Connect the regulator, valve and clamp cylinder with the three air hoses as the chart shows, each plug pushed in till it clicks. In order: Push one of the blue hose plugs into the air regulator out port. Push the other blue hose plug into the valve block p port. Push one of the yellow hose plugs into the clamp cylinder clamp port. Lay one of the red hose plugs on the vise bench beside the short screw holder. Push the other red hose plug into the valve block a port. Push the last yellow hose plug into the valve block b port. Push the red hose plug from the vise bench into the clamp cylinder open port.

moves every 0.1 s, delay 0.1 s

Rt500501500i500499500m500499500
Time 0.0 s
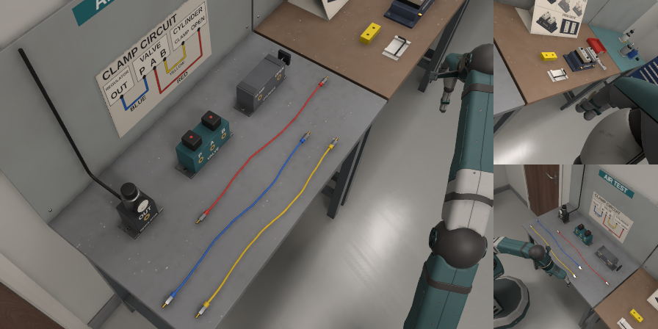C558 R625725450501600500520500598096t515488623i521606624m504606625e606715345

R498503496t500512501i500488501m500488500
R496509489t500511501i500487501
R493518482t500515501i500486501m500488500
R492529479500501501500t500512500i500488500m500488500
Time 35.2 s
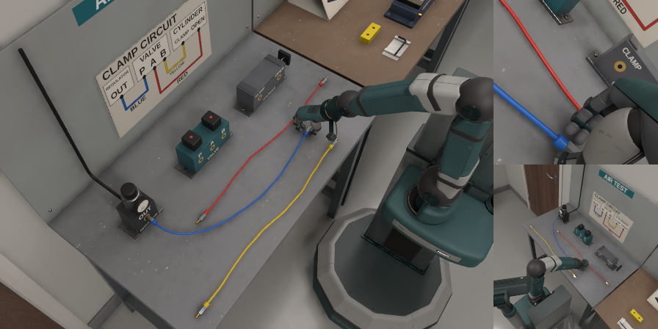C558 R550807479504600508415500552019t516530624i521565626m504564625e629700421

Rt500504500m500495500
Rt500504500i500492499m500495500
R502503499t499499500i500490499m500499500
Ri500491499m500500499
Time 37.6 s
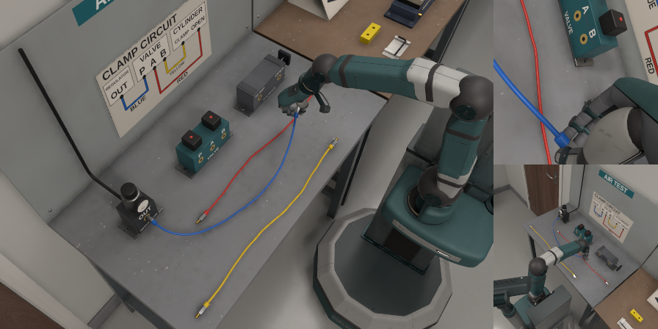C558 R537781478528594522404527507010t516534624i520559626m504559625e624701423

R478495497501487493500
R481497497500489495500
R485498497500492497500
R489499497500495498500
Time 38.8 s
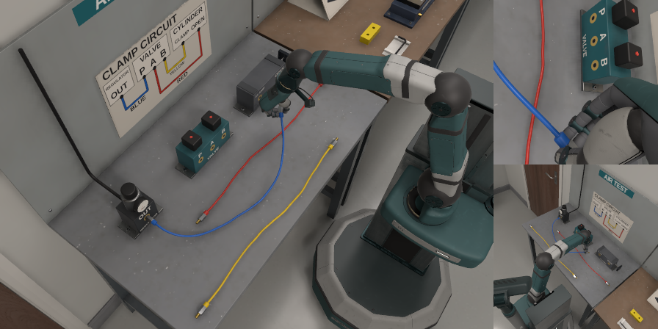C558 R526779473531591528407535490010t516534624i520559626m504559625e612703424

B550500505
B557500506
B558500506
B553500505
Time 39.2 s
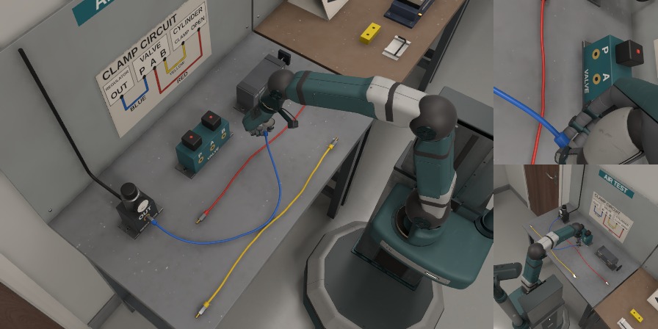C558 R514780456531591529407535489010t516534624i520559626m504559625e603703411

B543500505
B528500503
B512500501
hold
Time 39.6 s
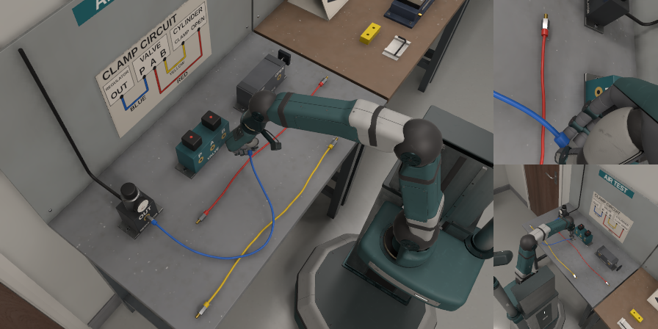C558 R504780442531591529407536487010t516534624i520559626m504559625e592703395

hold
hold
hold
hold
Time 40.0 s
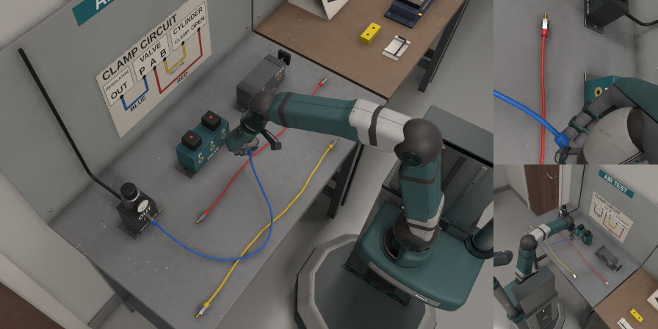C558 R505780442531591529407535487010t516534624i520559626m504559625e592703395

R492502497500497499500
R484504494500493497500
R479507493501488495500
R479508492501485494500
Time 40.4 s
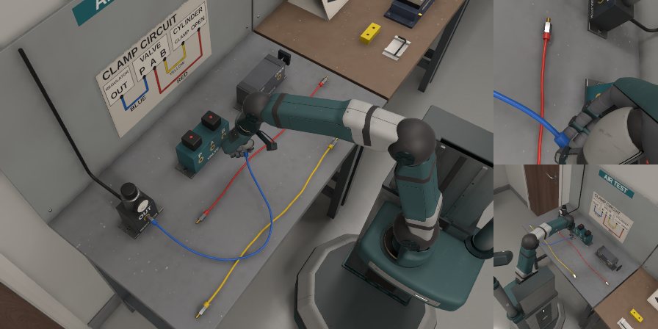C558 R500781441531590531409538481010t516534624i520559626m504559625e589704396

R480509492501484493500
R481510492501484493500
R482511493500484493500
R482512492500484493500
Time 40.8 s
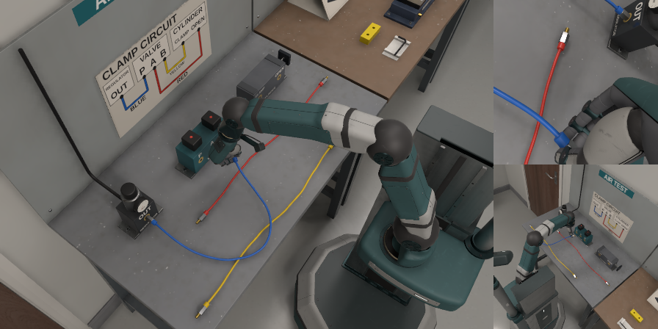C558 R492785438532586541422548460010t516534624i520559626m504559625e577710399

R483513493500484493500
R484515494500484493500
R486517494499483493500
R486520496499484493500
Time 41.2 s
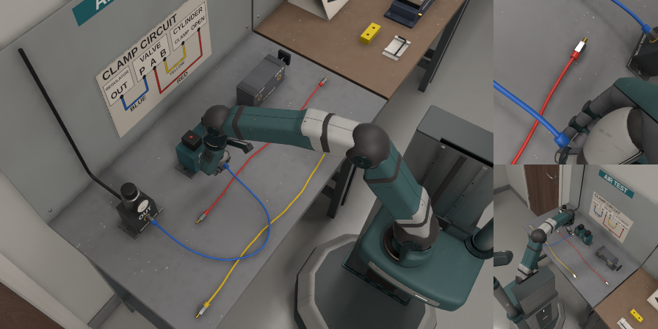C558 R485790436530583547436555445010t516534624i520559626m504559625e569714400

R485518500499487494500
R485515504499490496500
R486509507500494498500
R489504507500498499500
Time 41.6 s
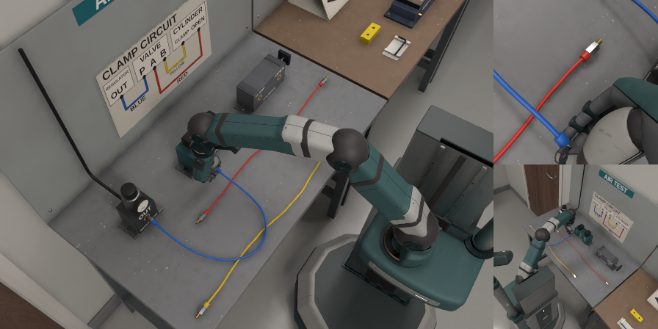C558 R479797436528581552452559435010t516534624i520559626m504559625e559722402

R494501505
hold
hold
hold
Rt500521492m500492497
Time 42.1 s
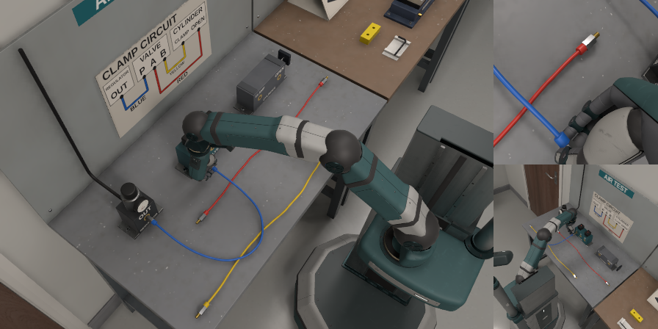C558 R477797438528581552452559435010t516534624i520559626m504559625e556725404

hold
R500499499
R499499499
hold
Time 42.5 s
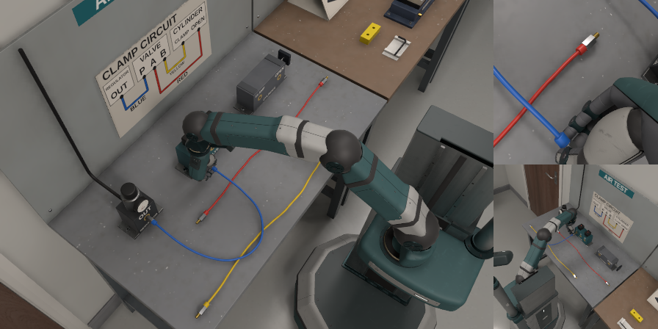C558 R477797438528581552452559435010t515534624i520559626m504559625e556725404

R500500500
hold
R500500500500499500500
R499500501500497498500
R498500501499495497500
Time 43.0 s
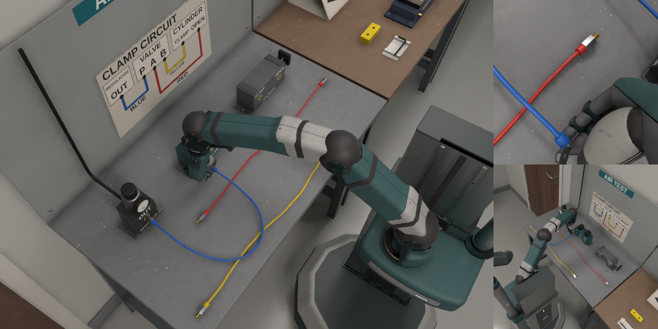C558 R477797438528581552453559434010t515534624i520559626m504559625e556725404

R498500502499494497500
R498499502499495498500
R498500502500497499500
R496500503
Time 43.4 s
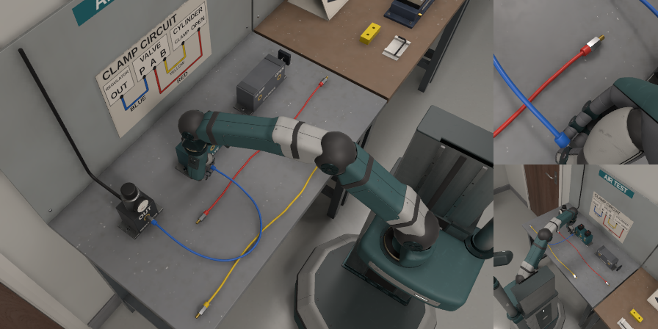C558 R476797439527580553460560430010t515534624i520559626m504559625e554728404

R496500503
R496500503
R497500502
hold
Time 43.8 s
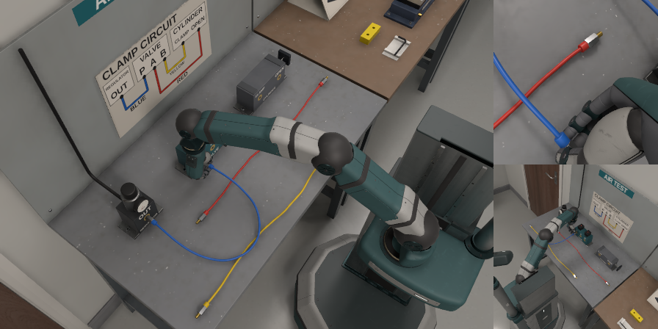C558 R474797440527580554461560430010t515534624i520559626m504559625e552730405

hold
hold
R498499502t503530487i499480491m501488494
R496499504500501500500t504535483i499476489m501486493
R495499506i500475488
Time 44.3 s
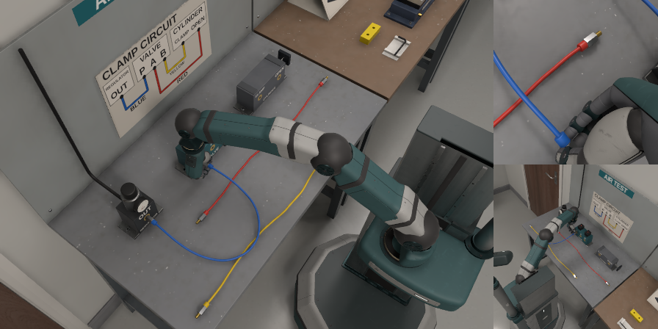C558 R474797440527580554461560430009t515535624i519559626m504559625e552730405

R495498508
R495499507t503534483
R494499509500501501500
R493499510
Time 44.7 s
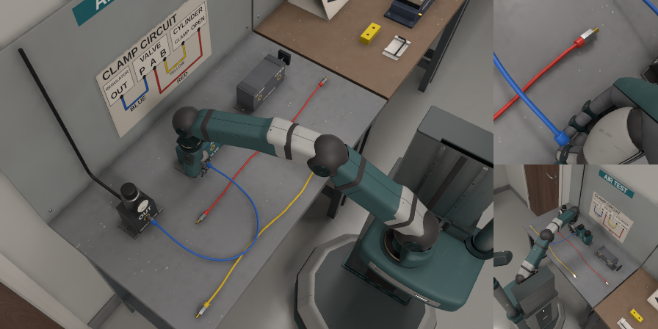C558 R473797441528580553461560430009t516536624i521560626m504559625e550733406

R493498510500501501500
R496498508
R496498509
hold
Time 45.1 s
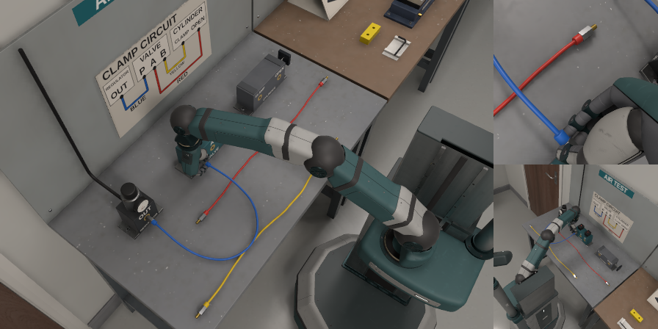C558 R472797442529580553461560430009t517537623i521561626m504561626e548735407

hold
R497499504t503530486i498474489m501485494
R499499501t502526489i498477491m501487495
R501500499t501523490i498480492m500488495
R503500498500500501500t501521492i499481493m500489496
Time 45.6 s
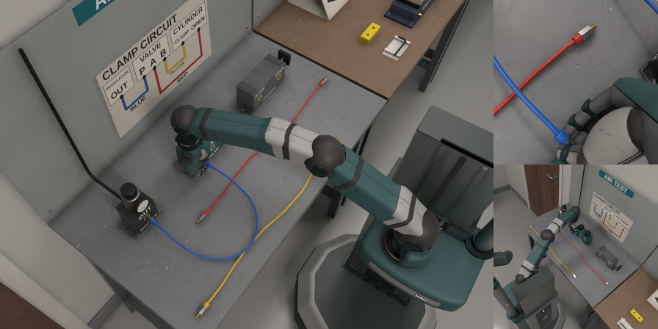C558 R472797442528580553461560430009t517537624i521561626m505561626e549734407

R502500499t503520492i501483493m500490496
R502500498t503519493i500484494
R503500498500500500500t503518493i499486495m500491497
Rm501492497
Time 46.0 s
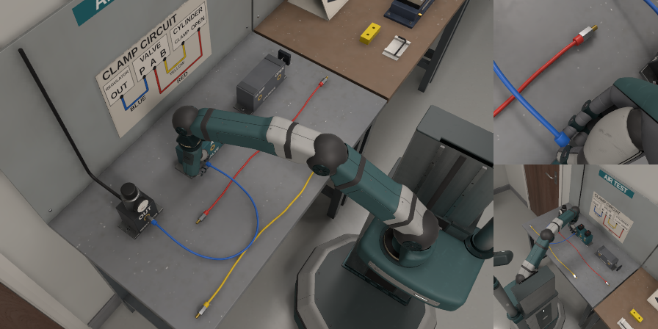C558 R472797442528580553460560431010t515535624i521559626m504560626e550732406

Rt503518493i500487495
hold
R502499499
R499499501t504518494i499489496m500493497
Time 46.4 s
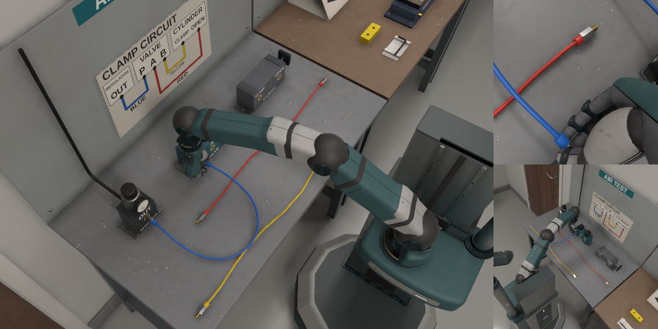C558 R472797442527580553460560431010t515534624i522559626m504560626e550732406

R497499503
R495499505
R495499507500501500500
hold
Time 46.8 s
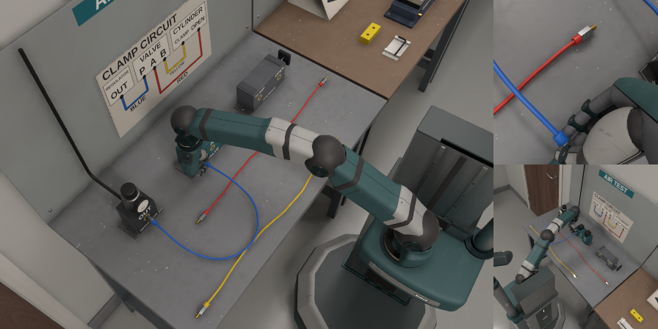C558 R471797442528580553461560430010t518535624i522560626m504560626e549734407

R497499504t499516494i498486495m500492497
R500500501
R503500499
R503500499500499501500
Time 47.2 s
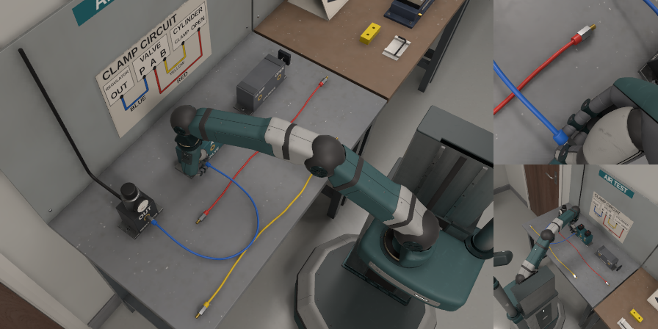C558 R472797442528580553460560431010t517535624i522560626m504560626e549734407

R502500499
R501500500500500500500
hold
R501500499
Rt502512496i499490497m500494498
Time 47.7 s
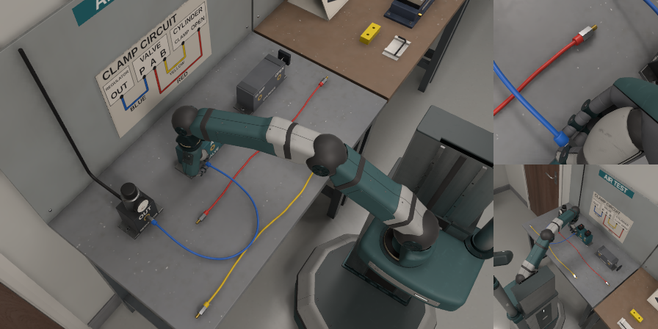C558 R472797442527580553460560430010t516535624i522559626m504560626e550733406

Rt501504499i500497499m500498499
Rt500499500i500502500m500501500
Rt500497500i500504500m500504500
Rt500496500i500505500m500506500
R501500500t500492499i500509499m500509499
Rt499494500i499506499m501505499
R500500501i499503499
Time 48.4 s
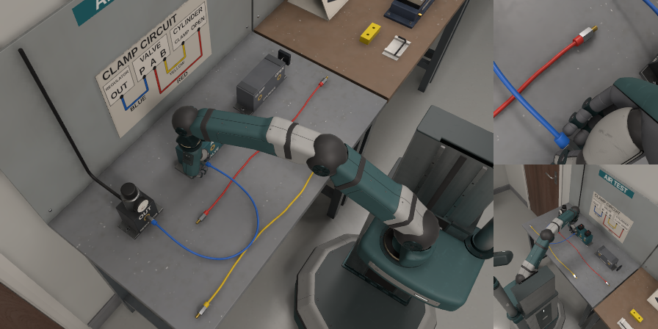C558 R472797442528580553460560430021t516530624i522565626m503566626e550733406

R500498500i499500500
R500490493500499500500
R501480487500499501500
R508473488501505503500
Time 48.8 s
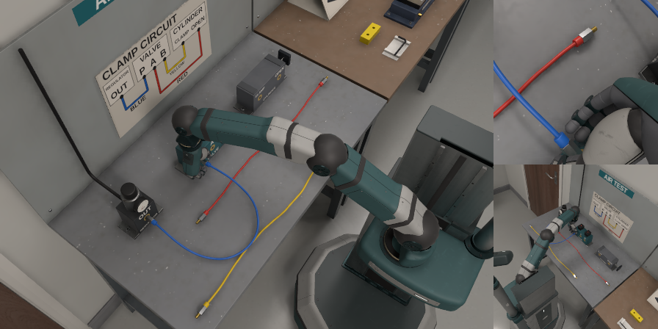C558 R472796441527580553461560430028t515525624i521568625m504569625e550732406

R516471494501511505500
R521477499501516507500m500499500
R521485500501517508500
R520491500501517508500
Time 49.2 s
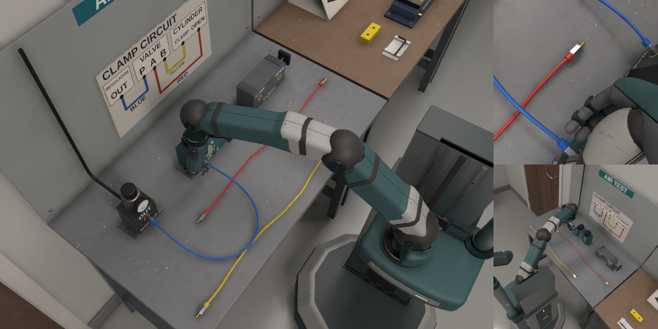C558 R479784438529581550445557439028t515525624i521568625m504568625e562720402

R520492501500517508500
R520493502500518508500
R520494502500518508500
R520495501499517508500
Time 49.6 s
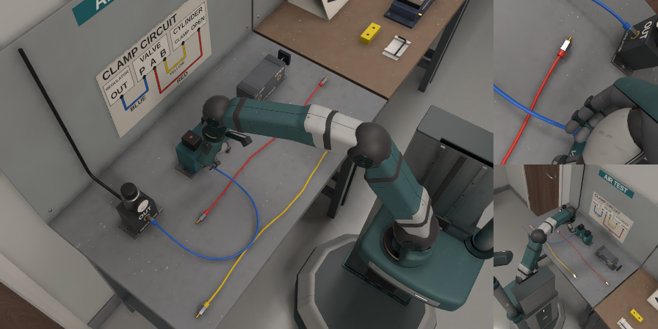C558 R486782438531584544428551453027t515525624i521568625m504568625e571713400

R520495501499516508500
R519495501499514507500
R516497501499512505500
R512499501499508503500
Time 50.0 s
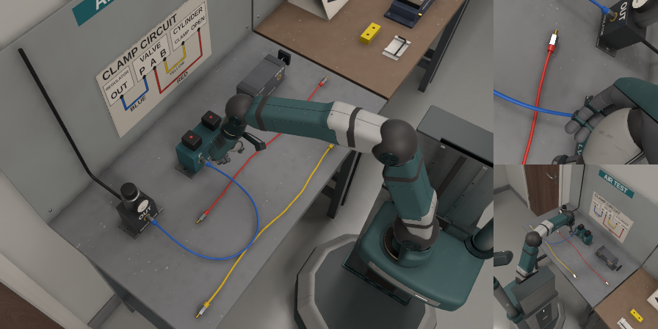C558 R494780438530588536414541472027t515525624i521568625m504568625e583707397

R509499501499505502500
R505499501500503501500
hold
R500501500500500500500
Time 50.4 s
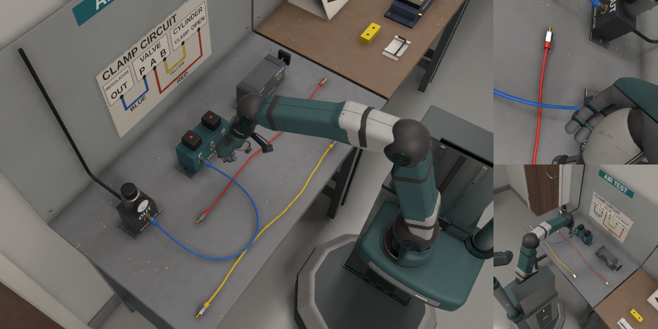C558 R498779438530590532410538479027t515525624i521568625m504568625e587705396

hold
hold
B500500493
B500500480
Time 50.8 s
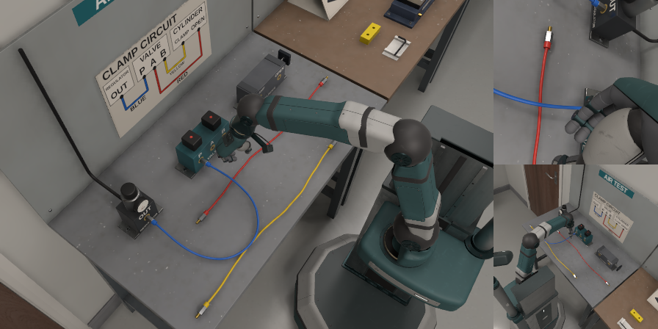C558 R498780438530590532410538479027t515525624i521568625m504568625e587705396

B500500465
R500500501 B500500451
B500500440
B500500431
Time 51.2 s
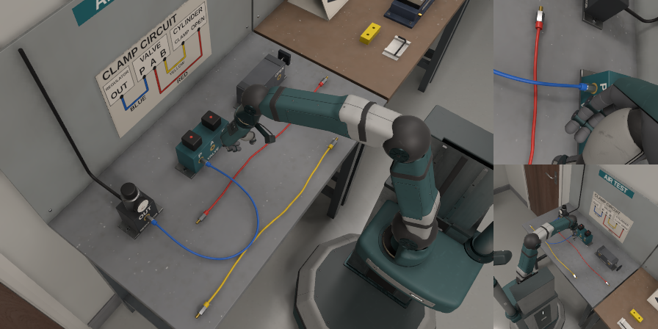C558 R502780449533590530408538487027t515525624i521568625m504568625e587705399

R501499500 B500500426
B500500422
B500500423
B500500426
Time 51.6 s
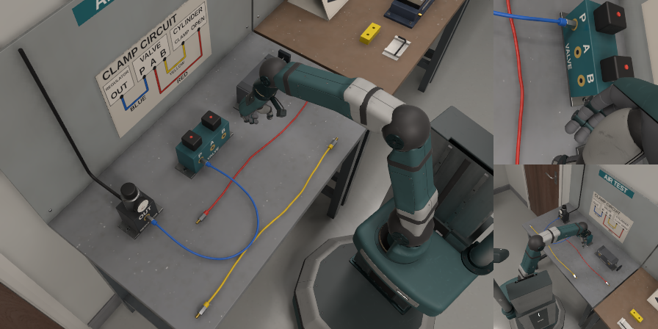C558 R518779476539590521408538509027t515525624i521568625m504568625e589705408

B500500433
B500500442
B500500454
R500500500 B500500467
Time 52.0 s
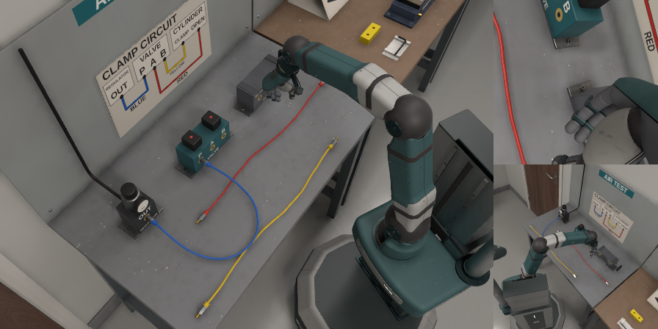C558 R535779494542590513411538526027t515525624i521568625m504568625e592705413

R499500500 B500500482
R499500499 B498500498
B493500514
B486500530
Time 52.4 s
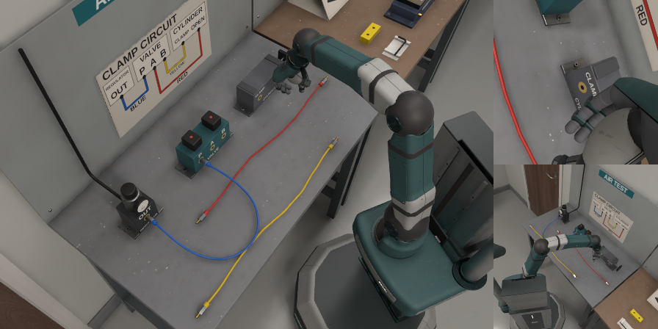C558 R539780497543590512412538530027t515525624i521568625m504568625e593705414

R501500500 B478499544
R500500500 B471499556
B466498566
R500500500 B463498573
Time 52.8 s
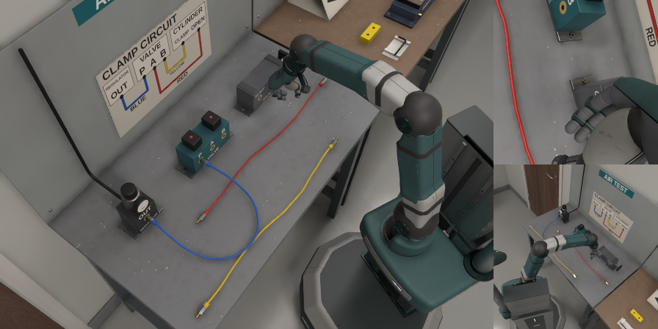C558 R535779489541590517409538518027t515525624i521568625m504568625e600705415

B461497577
B460497576
B462497572
B466498564
